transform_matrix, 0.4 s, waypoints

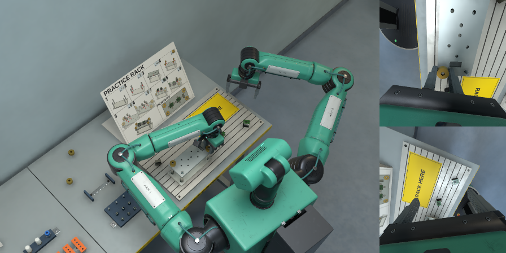R 513 -327 193, 0 1 -100, -76 -65 -1, 110. L 415 -85 92, 0 0 -100, 100 6 0, 25. Base. Camera -268 593 1616, 44 -36 -82, -59 -81 4
right matrix: 0.646 -0.764 0.005 0.513 -0.764 -0.646 0.005 -0.327 -0.001 -0.007 -1.000 0.193; gripper: 0.110
left matrix: -0.056 0.998 -0.003 0.415 0.998 0.056 -0.001 -0.085 -0.001 -0.003 -1.000 0.092; gripper: 0.025
base: 0.000 0.000 0.000

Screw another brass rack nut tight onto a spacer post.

left matrix: -0.450 0.893 -0.003 0.415 0.893 0.450 0.000 -0.084 0.001 -0.003 -1.000 0.091; gripper: 0.040
base: 0.000 0.000 -0.001
